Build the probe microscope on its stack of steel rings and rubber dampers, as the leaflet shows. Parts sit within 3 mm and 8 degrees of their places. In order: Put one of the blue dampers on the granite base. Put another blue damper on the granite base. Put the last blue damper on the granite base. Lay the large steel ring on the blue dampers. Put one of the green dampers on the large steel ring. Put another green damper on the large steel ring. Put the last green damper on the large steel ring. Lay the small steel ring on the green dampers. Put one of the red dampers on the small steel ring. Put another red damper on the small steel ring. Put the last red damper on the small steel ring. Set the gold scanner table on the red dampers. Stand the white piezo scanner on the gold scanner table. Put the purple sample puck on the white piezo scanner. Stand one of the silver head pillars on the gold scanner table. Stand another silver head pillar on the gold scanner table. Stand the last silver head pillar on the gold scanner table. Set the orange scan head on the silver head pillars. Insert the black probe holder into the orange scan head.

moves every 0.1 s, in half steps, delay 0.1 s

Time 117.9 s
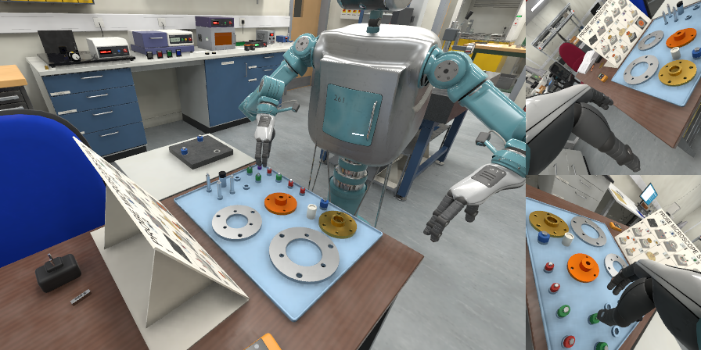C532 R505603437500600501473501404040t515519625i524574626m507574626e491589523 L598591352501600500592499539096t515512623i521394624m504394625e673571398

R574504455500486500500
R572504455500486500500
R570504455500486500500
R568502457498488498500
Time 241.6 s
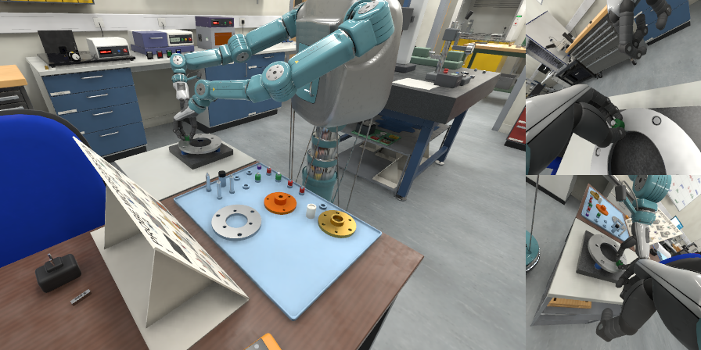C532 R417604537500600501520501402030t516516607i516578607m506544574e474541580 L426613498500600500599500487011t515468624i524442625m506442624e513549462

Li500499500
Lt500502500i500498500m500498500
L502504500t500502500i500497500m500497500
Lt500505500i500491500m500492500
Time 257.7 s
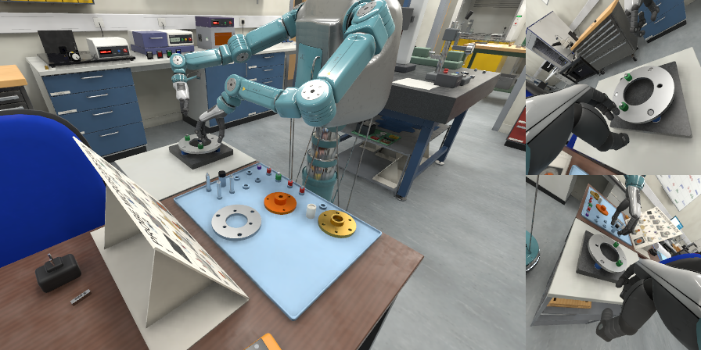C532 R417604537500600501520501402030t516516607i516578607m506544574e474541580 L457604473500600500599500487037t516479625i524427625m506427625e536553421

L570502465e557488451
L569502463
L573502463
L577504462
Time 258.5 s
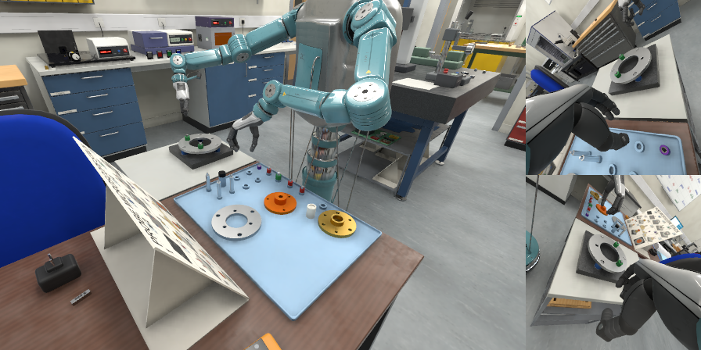C532 R417604537500600501520501402030t516516607i516578607m506544574e474541580 L488604457500600500599500487037t516479625i524427625m506427625e563546403

L570506467
L568512470
L563522472
L557532473
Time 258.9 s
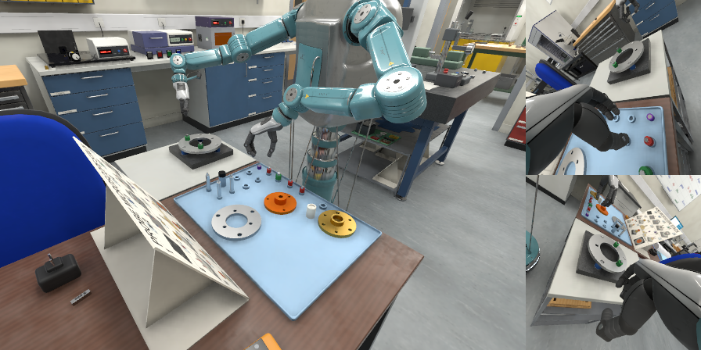C532 R417604537500600501520501402030t516516607i516578607m506544574e474541580 L502605451500600500599500487037t516479625i524427625m506427625e577539397

L549536476
L541536480500502500500
L532534483
L524532486
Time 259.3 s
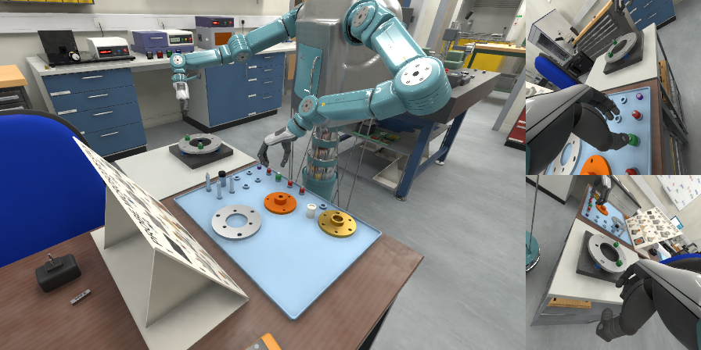C532 R417604537500600501520501402030t516516607i516578607m506544574e474541580 L513612446500600500599500487037t516479625i524427625m506427625e585534396

L513522492
hold
hold
hold
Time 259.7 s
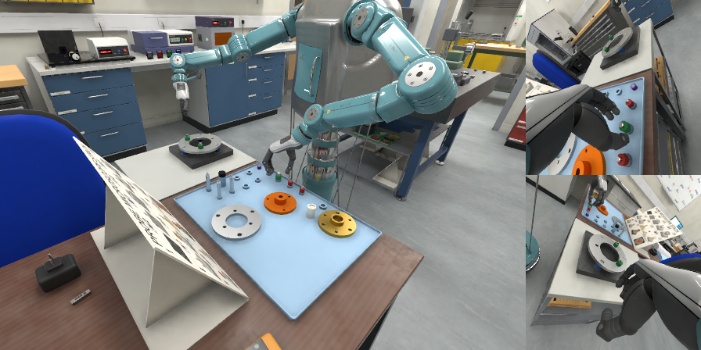C532 R417604537500600501520501402030t516516607i516578607m506544574e474541580 L516617444500600500599500486037t516479625i524427625m506427625e587534396

L500506502
L498514502
L498518502
L500518502
L500518500
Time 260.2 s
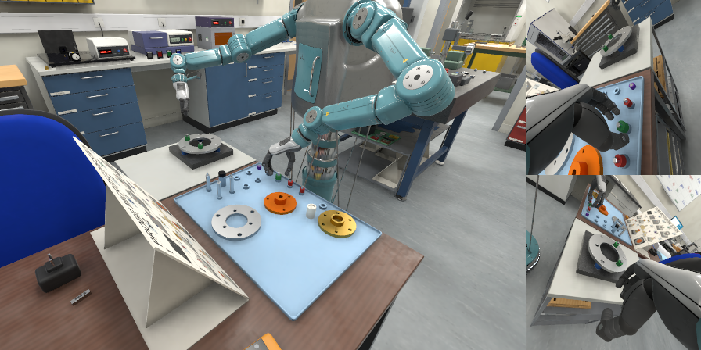C532 R417604537500600501520501402030t516516607i516578607m506544574e474541580 L516619444500600500599500486037t516479625i524427625m506427625e587536397

L500514502
L500508500
hold
hold
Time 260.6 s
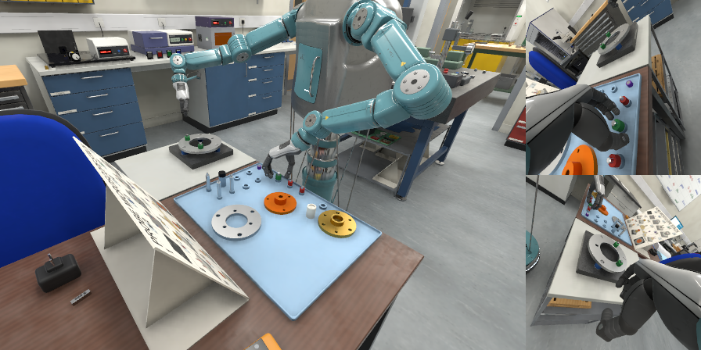C532 R417604537500600501520501402030t516516607i516578607m506544574e474541580 L516622444500600500599500486037t516479625i524427625m506427625e587537398

L500500500t499497500i500503500m500503500
Lt499495500i500505500m500505500
Lt500495500
Lt500495500i500505500m500505500
Lt500495500i500505500m500505500
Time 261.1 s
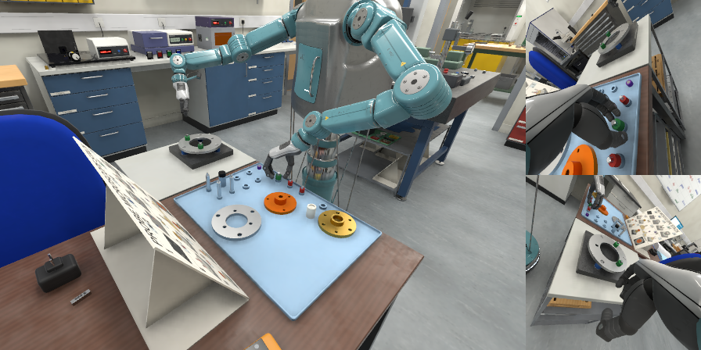C532 R417604537500600501520501402030t516516607i516578607m506544574e474541580 L516622444500600500599500486028t515475625i524431625m506431625e587537398

Lt500495500i500505500m500505500
Lt500495500i500505500m500505500
Lt500496500i500505500m500505500
Lt500495500i500505500m500505500
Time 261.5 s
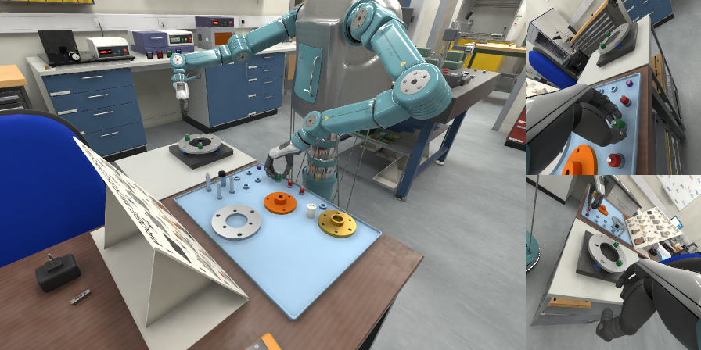C532 R417604537500600501520501402030t516516607i516578607m506544574e474541580 L516622444500600500599500486017t515469625i524437625m506437625e587537398

Lt500500499i500505500m500501500
Lt500496499i499502499m500502499
Lt501489496i499504498m500505497
Lt502482494i498506497m500508496
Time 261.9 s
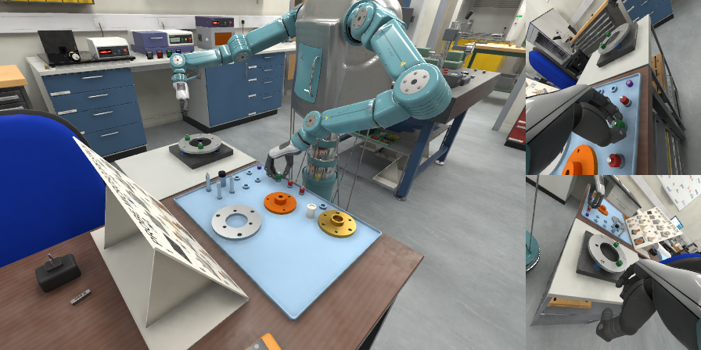C532 R417604537500600501520501402030t516516607i516578607m506544574e474541580 L516622444500600500599500486014t515469624i524440626m506439625e587537398

Lt501486496i499505498m500506498
hold
Lt501488497
L500498500i499506498m499506497
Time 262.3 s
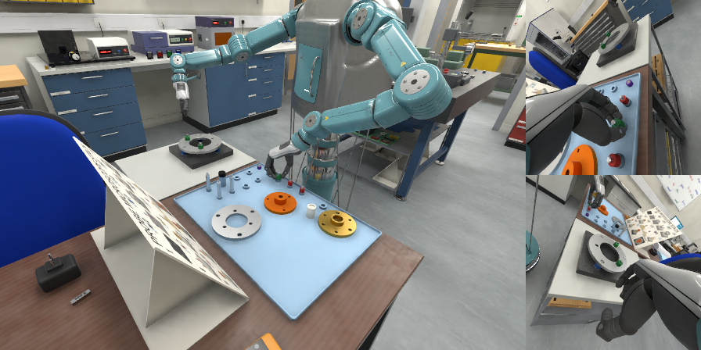C532 R417604537500600501520501402030t516516607i516578607m506544574e474541580 L516622444500600500599500486012t516467624i524440625m507439625e587537398

L500494502
L500490500
L500486500
L500480500
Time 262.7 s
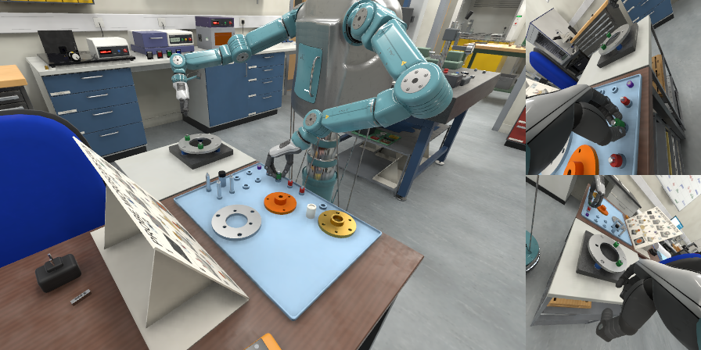C532 R417604537500600501520501402030t516516607i516578607m506544574e474541580 L516621444500600500599500486012t516467624i524440625m506439625e587537397

L500476502
L498472502
L493468507
L484462513
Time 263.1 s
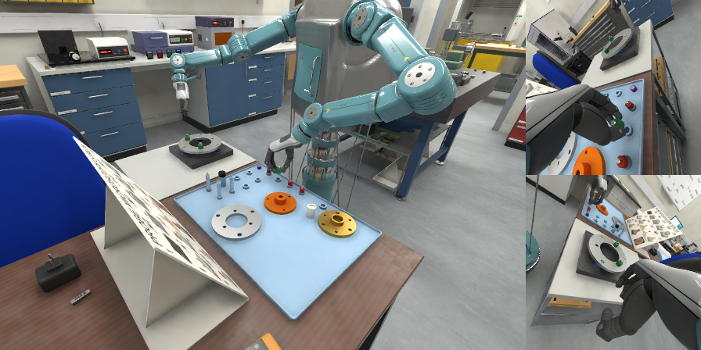C532 R417604537500600501520501402030t516516607i516578607m506544574e474541580 L516615445500600500599500487012t516467624i524440625m506439625e587534396

L477458520e479496497
L470458527
L462462532
L455474537
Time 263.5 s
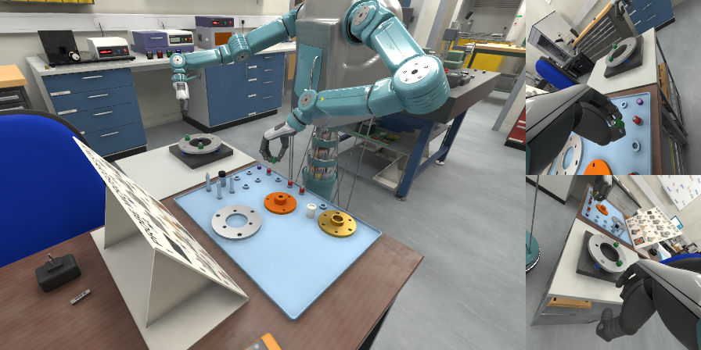C532 R417604537500600501520501402030t516516607i516578607m506544574e474540580 L511607449500600500599500486012t516467624i524440625m506439625e584534396

L448486544
L443494549
L439498554
L438500556
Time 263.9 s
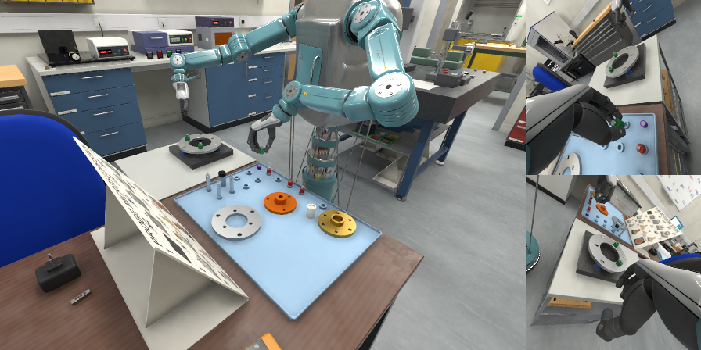C532 R417604537500600501520501402030t516516607i516578607m506544574e474540580 L500604459500600500599500486012t516467624i524440625m506439625e573543400

L438500558
L438498560
L438498560e424530548
L436500560t500488496
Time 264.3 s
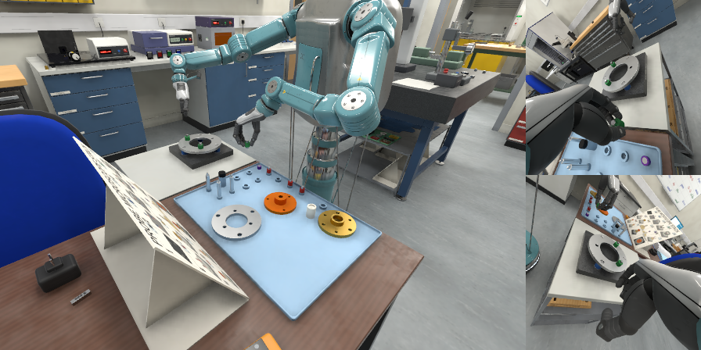C532 R417604537500600501520501402030t516516607i516578607m506544574e474540580 L486604471500600500599500486012t516467624i524440625m506439625e558553409

L434500558
L434500556
L435498554500498500500t500487496i499507498m500507498
L439500552t500485495i498508498m500507497
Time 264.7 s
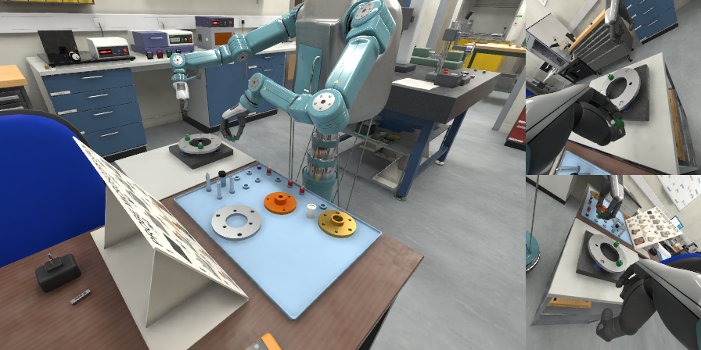C532 R417604537500600501520501402030t516516607i516578607m506544574e474541580 L473604483500600500599500487012t515466624i524440625m506439625e543558420

L441498551t501483494i498509497m500508497
L445498549i498508497
L448498546e457492549
L454506541e462492544
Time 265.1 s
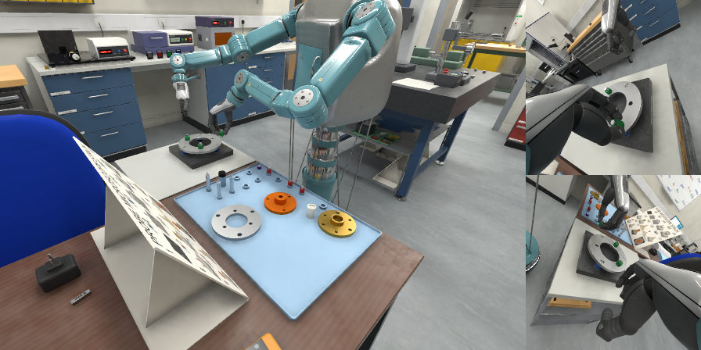C532 R417604537500600501520501402030t516516607i516578607m506544574e474541580 L460604494501600500599499487011t515466624i524440625m506439625e532559432

L459514535
L464522530
L470522527
L479518521
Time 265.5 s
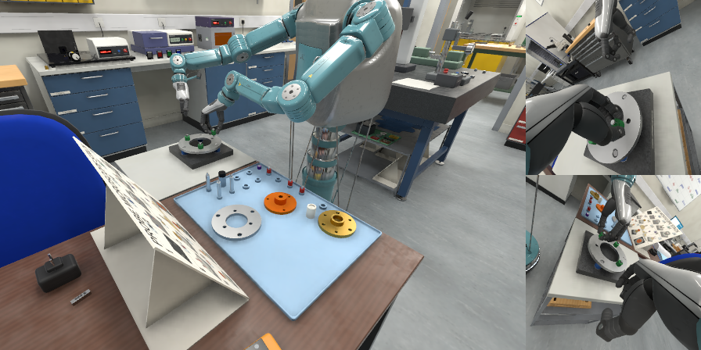C532 R417604537500600501520501402030t516516607i516578607m506544574e474541580 L452607501501600499599499487011t515466624i524440625m506439625e525558442

hold
L498502502
hold
hold
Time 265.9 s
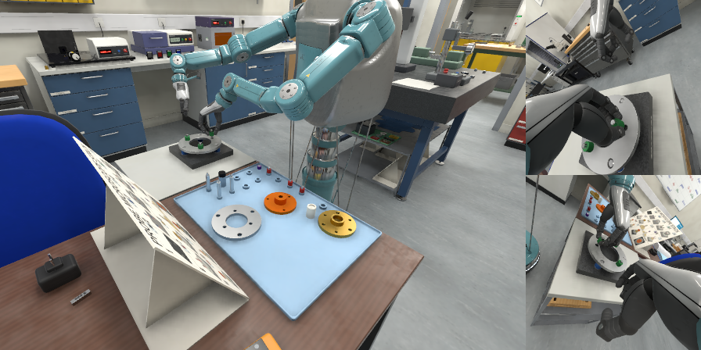C532 R417604537500600501520501402030t516516607i516578607m506544574e474541580 L450609503500600500599500487011t515466624i524440625m506439625e524558446

L500502500
L500502502
L501504504
L501504504
L500504502
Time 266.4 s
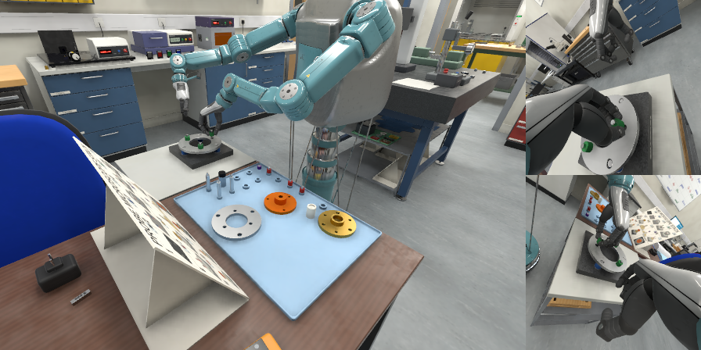C532 R417604537500600501520501402030t516516607i516578607m506544574e474541580 L450609503500600500599500487011t515466624i524440625m506439625e524558446

L500506502
L502508500
L500508500
L500506498
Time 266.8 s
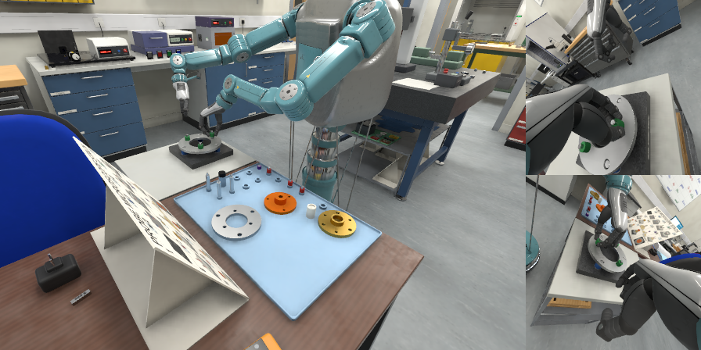C532 R417604537500600501520501402030t516516607i516578607m506544574e474541580 L450611504500600500599500487011t515466624i524440625m506439625e524559446

L500508500
L500510500
L500508502
L500506502
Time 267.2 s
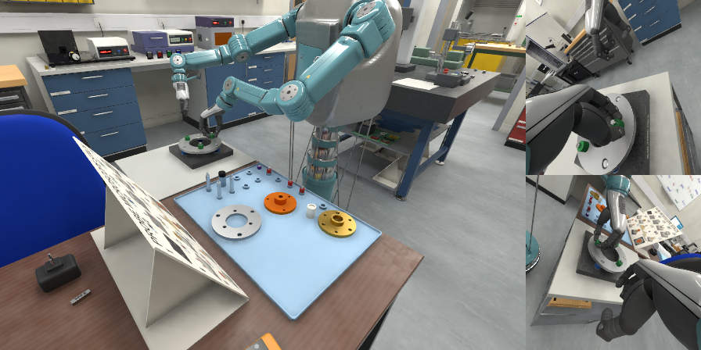C532 R417604537500600501520501402030t516516607i516578607m506544574e474541580 L450612503500600500599500487011t515466624i524440625m506439625e524559447

L500508502
L502508502
L500500500
hold
